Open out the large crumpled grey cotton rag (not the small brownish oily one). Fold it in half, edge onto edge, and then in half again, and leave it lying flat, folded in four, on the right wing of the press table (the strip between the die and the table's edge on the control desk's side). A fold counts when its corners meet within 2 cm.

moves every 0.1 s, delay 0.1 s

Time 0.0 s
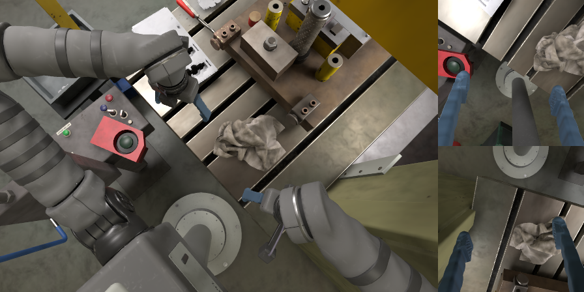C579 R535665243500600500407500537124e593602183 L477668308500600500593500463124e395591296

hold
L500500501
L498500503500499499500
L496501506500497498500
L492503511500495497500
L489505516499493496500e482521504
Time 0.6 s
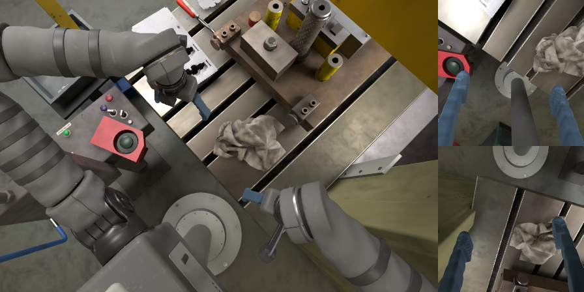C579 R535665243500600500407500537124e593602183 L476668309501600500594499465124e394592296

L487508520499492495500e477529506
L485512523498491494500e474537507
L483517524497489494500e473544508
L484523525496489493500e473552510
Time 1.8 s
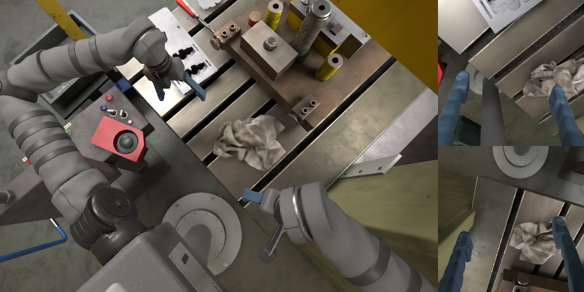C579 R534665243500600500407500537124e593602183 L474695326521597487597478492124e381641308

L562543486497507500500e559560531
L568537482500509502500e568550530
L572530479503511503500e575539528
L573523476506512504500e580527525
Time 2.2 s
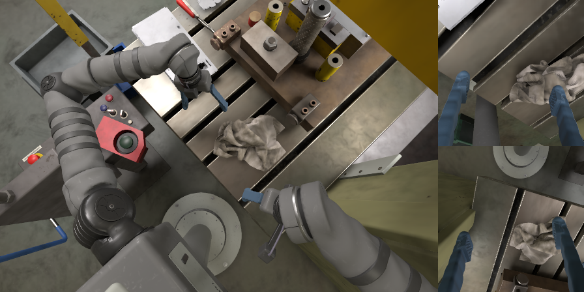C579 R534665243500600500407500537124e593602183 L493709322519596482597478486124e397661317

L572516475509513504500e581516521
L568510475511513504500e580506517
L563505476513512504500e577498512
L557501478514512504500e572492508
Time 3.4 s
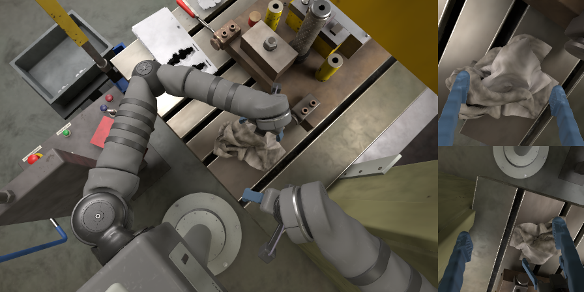C579 R535665243500600500407500537124e593602183 L538712305506599511589500454124e455661326

hold
hold
hold
R506496479508501507488 L502512500500500500471e500499500
R512493459515502515476 L504525501500500500460e500504499
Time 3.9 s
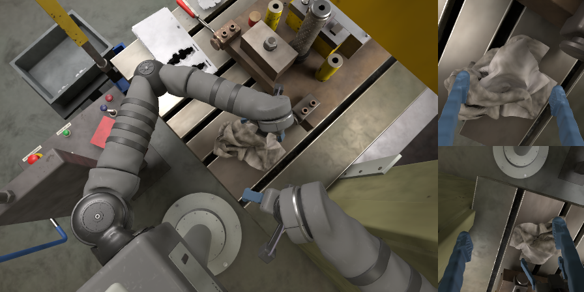C579 R535665243500600500407500537124e593602183 L538712305506599512589500453124e457660326

R515492451522503521500 L505534501501500500460
R512496458525504524460 L506536501501500500460
R504506480526505527472 L504535502500500500460
R498518497526506529476 L503533501500500500462
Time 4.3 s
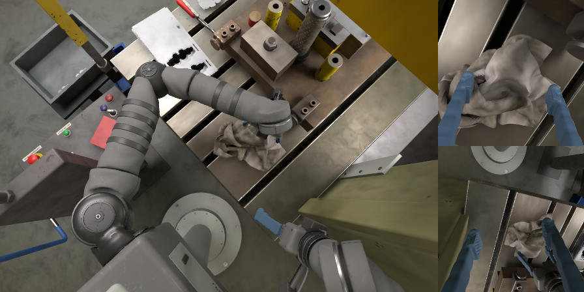C579 R538663231483597520410477537084e606614159 L540720306506599512588500453100e457663325

R495533511526507532500 L503530500
R493545518525508532484 L501527501
R495558520521508529500 L501522500
R497566518516509526488 L500518500
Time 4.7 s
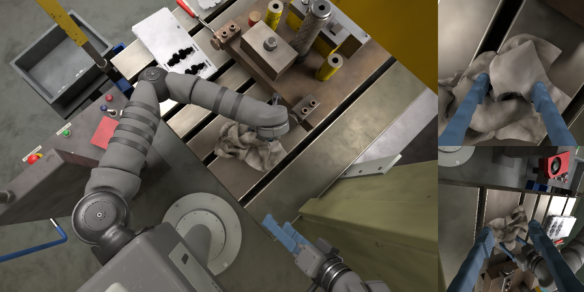C579 R537671232457577546426440531048e611640135 L541730306506599512588500453062e457667324

R499566516511508523500e486556463 L500514500
R500559513508508521500 L499511500
R501541508506506515500 L493507499
R501524505 L485506497
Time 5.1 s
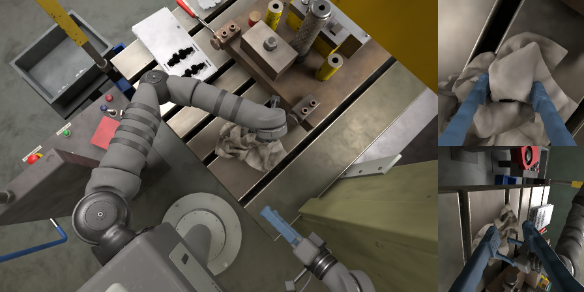C579 R536690238443556561447419525036e607660122 L541735306506599512589500453062e457670324

L472505494
L461505492
L453505490
L450505490
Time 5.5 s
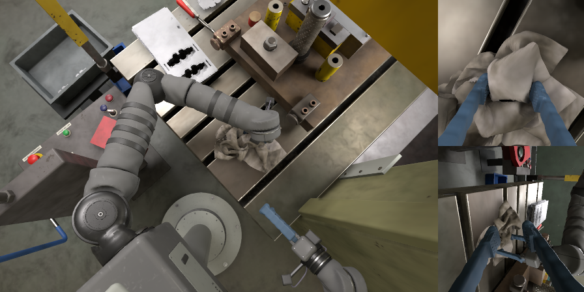C579 R536696239441549564454414524036e605664119 L535735305506599513588501453062e452669325

L456503491499500499497
L464498494499500499490
L474488497
L483477500499500501508
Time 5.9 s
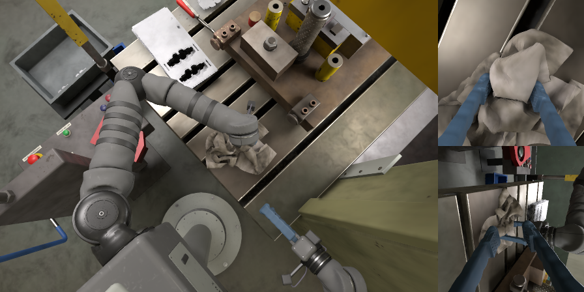C579 R536696239442550564454414524036e605664119 L521735302507599513588500453054e439669326

L490462501
L495453502499498501503
L495452506495488499500
L494457510489476498487
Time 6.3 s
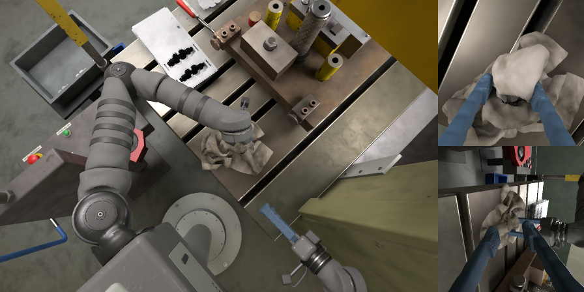C579 R536696239442550564454415524036e605664119 L517726302507599512589500454062e435664327

L492464519484467497500
L490468527482463497481e473499497
L488471537481461497500
L487473545481461497493
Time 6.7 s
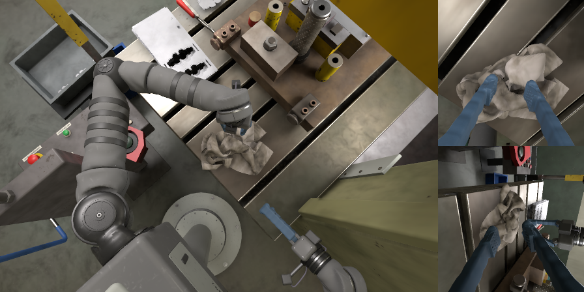C579 R536696239442550564454415524036e605664119 L514714307507600501598493481043e430660327

L485477553481460497500
L485481556483462497500
L488487543488472497500
L493493526493484498500
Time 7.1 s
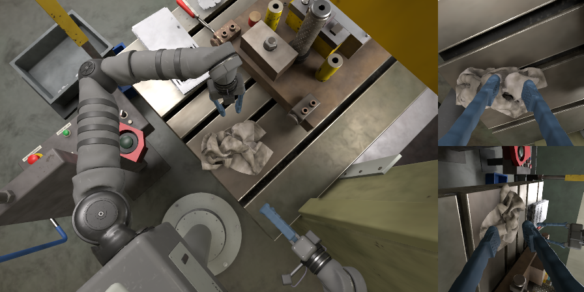C579 R536696239442550564454415524036e605664119 L510706322513598485596491525036e420660326

L497497510
hold
hold
hold
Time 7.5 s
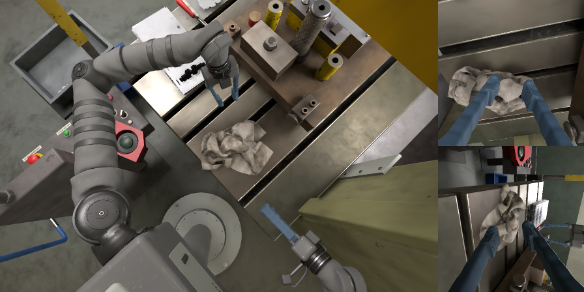C579 R536696239442550564454415524036e605664119 L509704328518596480592491539036e417659325

hold
R500499501
R497497503501500502500
R493493507502500505500
R489489511504501508500e501505508
R485483516506502512500e502507511
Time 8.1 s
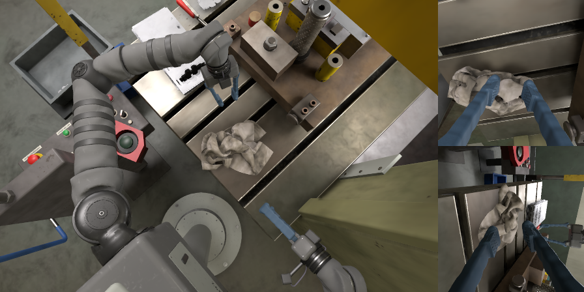C579 R536695240441548565456414524036e606665120 L509704328518597481592491539036e417659325

R482478521508502515500e502509514
R481473525509503518500e502513518
R481469529510505521500e501516521
R484465533511507524500e500519523
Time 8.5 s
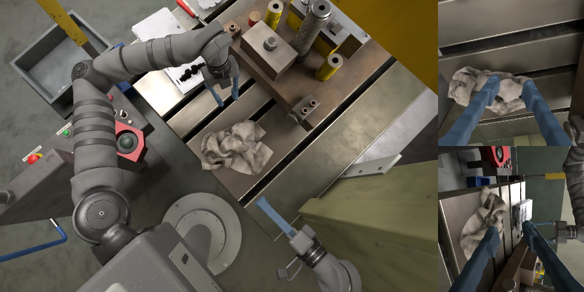C579 R531689245436535569469407518036e606667124 L509704328517597481592491539036e417659325

R488463536511509527500e499522525
R494463539510512530500e498524528
R500464541509515531500
R508469543508518532500
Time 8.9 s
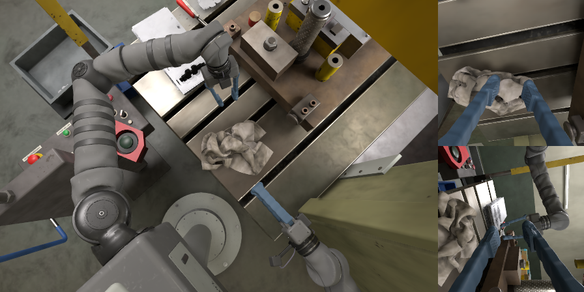C579 R526678256436509576496400509036e606673132 L509704328517597481592491539036e417659325

R515475545506520533500e491531533
R522484545503523533500e488534534
R528496544500525532500e486535534
R533509542496527531500e484534535
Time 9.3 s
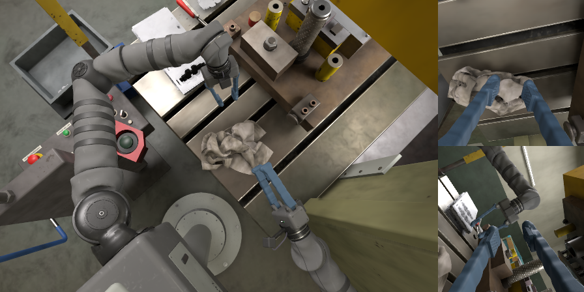C579 R530669270453484587531405499036e605681142 L509704328517597481592491539036e417659325

R534523539493528529500e482533535
R534535535490529526500e480533535
R530545529487529523500e478532535
R526554522484528520500e476531533
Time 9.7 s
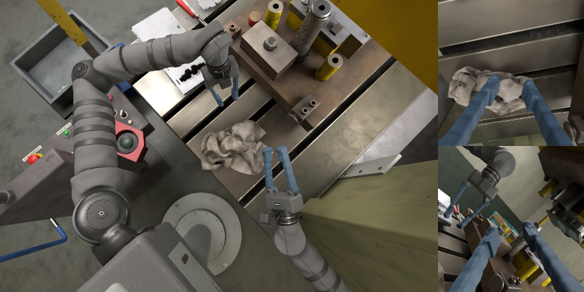C579 R540673282485479597558419491036e600691153 L509704328517597481592491539036e417659325

R520560515482527517500e475530532
R514563509480525514500e474528531
R508564503479523511500e473526529
R502562497479520508500e473524527
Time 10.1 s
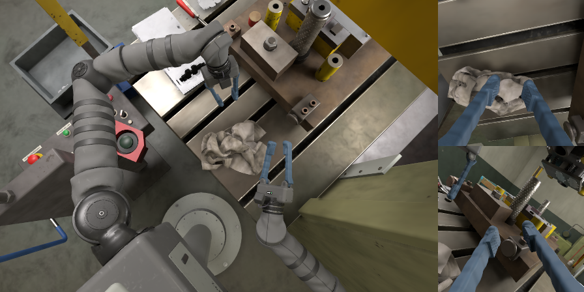C579 R547690289516496599570430486036e593700163 L509704328517597481592491539036e417659325

R498558492479518505500e473522525
R494552489480515503500e474520522
R492545488481513502500e475518520
R491538488483510500500e477515518
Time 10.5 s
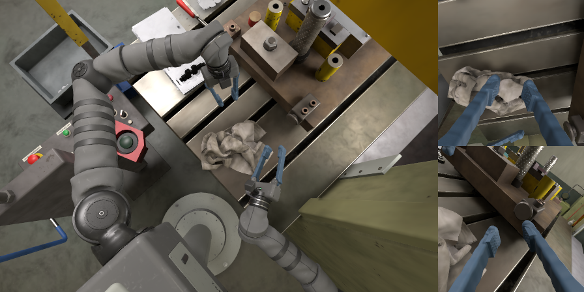C579 R547709287535519592572432487036e585707170 L509704328517597481592491539036e417659325

R491532488485508499500e480513515
R491525489487506499500e483511513
R492519490489505499500e485509510
R493514493492504499500e489507508
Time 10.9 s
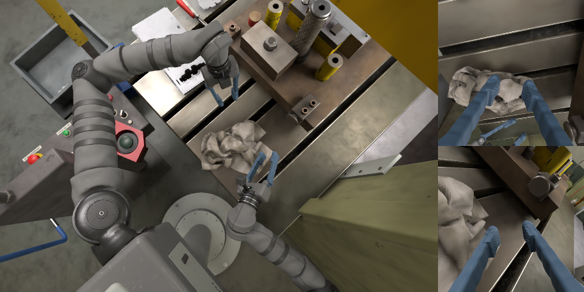C579 R545720283543533584571430491036e579711175 L509704328517597481592491539036e417659325

R496509495
hold
hold
R500501500499500500500
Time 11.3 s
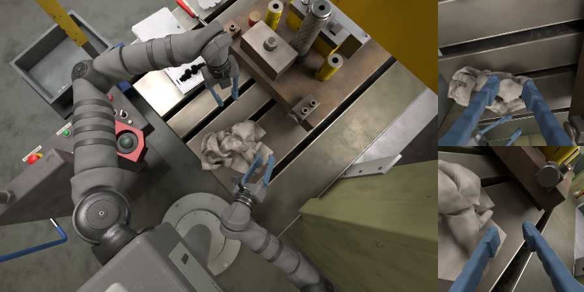C579 R543723282546538580570429494036e576713177 L509704328517597481592491539036e417659325

hold
hold
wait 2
Re491511492
Re481520485
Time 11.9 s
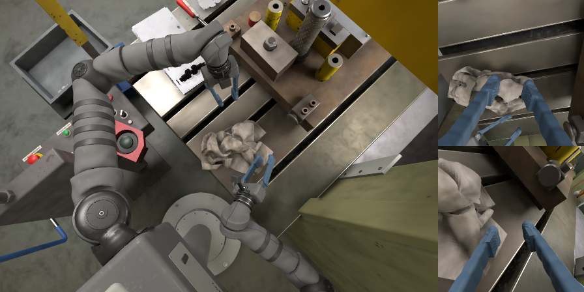C579 R543723282546539580570429494036e576713177 L509704328518597481592491539036e417659325

Re472528479
Re468530478
Re465529478
Re469524481
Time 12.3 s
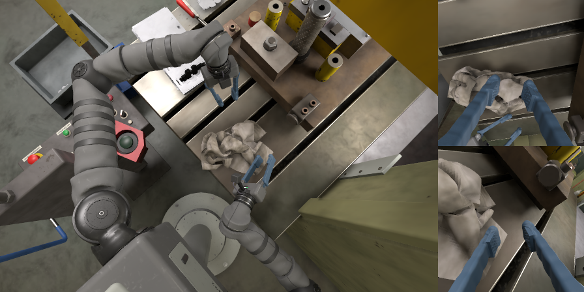C579 R543723282546540580570429495036e569720172 L509704328518597481592491539036e417659325

hold
hold
hold
hold
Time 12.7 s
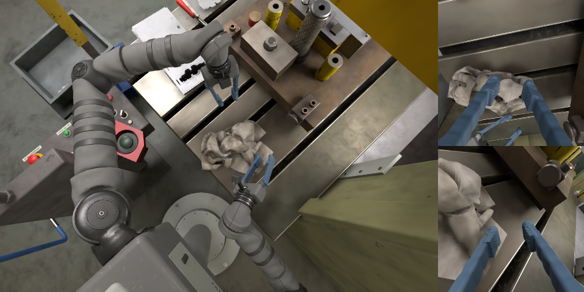C579 R543723282546539580570429495036e562726168 L509704328518597481592491539036e417659325

hold
R503503505490499509500
R506506509479497518500
R508507513470495526500
R507507513467494530500
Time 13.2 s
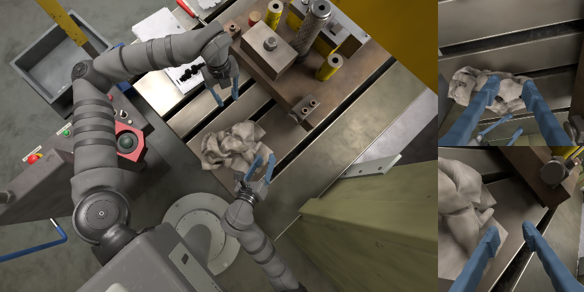C579 R544724283543548577575433500036e560726170 L509704328518597481592491539036e417659325

R506506512466493531500
R505506512465493531500
R503505512465492531500e497465565
R502504512467492530500e524451557
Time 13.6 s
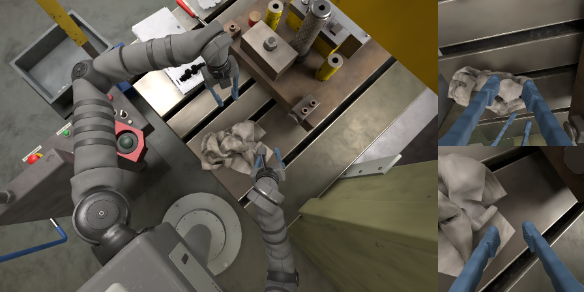C579 R547727287518582555591465523036e552723186 L509704328517597481592491539036e417659325

R502501508476495522500e532456539
hold
R500498500494499506500
hold
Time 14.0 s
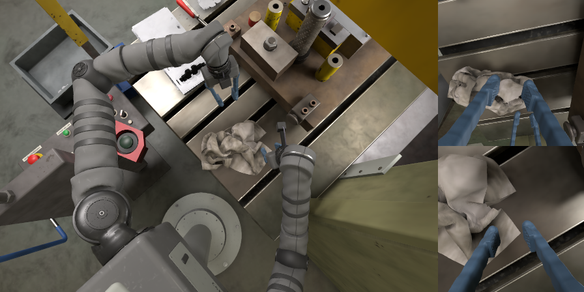C579 R548728290492595529594498535036e559711201 L509704328517597481592491539036e417659325

hold
hold
hold
R502509503501500500500
R504517506502500501500
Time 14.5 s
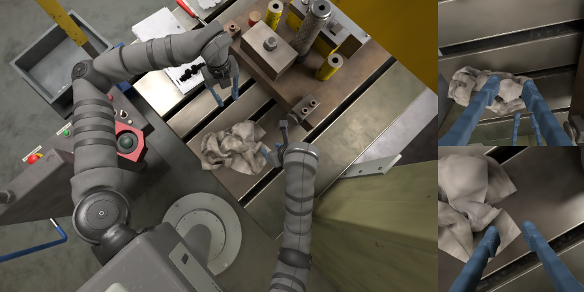C579 R548728290490596527594500535036e560710201 L509704328518597481592491539036e417659325

R503523506
R502522504
R501519502
R500515500
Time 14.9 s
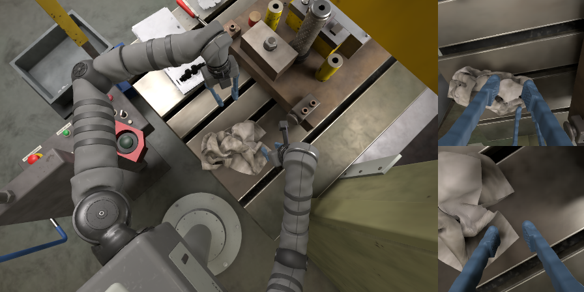C579 R549733291489595528594501535036e557712200 L509704328518597481592491539036e417659325

R500510500
hold
hold
hold
R501506500500500499491
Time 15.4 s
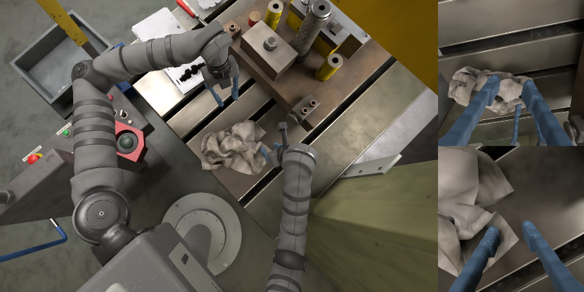C579 R549736291488595529594501535036e557713199 L508704328518597481592491539036e417659325

R502507500500500499482
R503507500
R504507501500501499473
R505507501
R505506501500500499491
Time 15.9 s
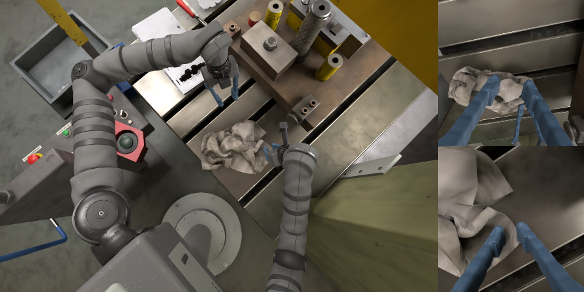C579 R549736292488595529594501535008e557713199 L508704328518597481592491539036e417659325

R504505501500500499495
R504505500
R503504500
hold
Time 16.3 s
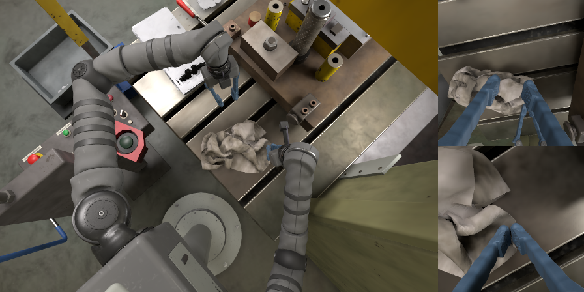C579 R550737292488595529594501535001e557713199 L508704328518597481592491539036e417659325

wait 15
R499499496503499493500e495508493 L502501498500497501500
R495493493507498487500 L505502496499495501500
R490487488510498482500 L510503493499493501500
R485481483512497482500 L516504489498492501500
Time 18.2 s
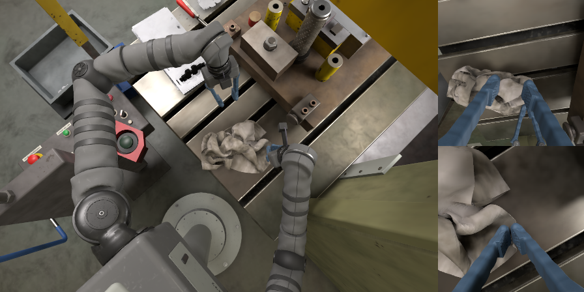C579 R550736291493595531593495536001e556714198 L509705328517597481591492541036e417660325

R480478476515496491500 L526507483498489502500
R476476467519493502500e501526453 L537511476497486502500
R475475459522491511500e502529438 L546517470496484502500
R476473453522490516500e502528430 L551521468496484502500
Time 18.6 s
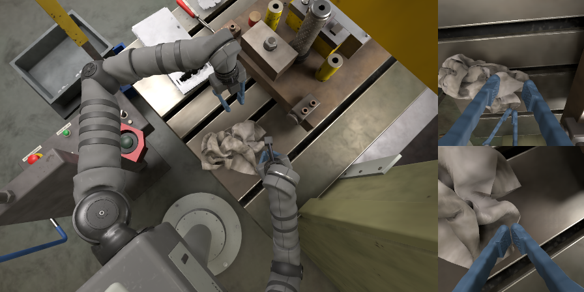C579 R544730285504589545590477537001e556720189 L516706323518596481586494550036e423662326

R479473451515490518500e508518440 L549524470497486502500
R484472452508492518500e516506455 L543526474498489502500
R488471454501492518500e526496469 L535529479498492501500
R492473458498493517500 L528530484499494501500
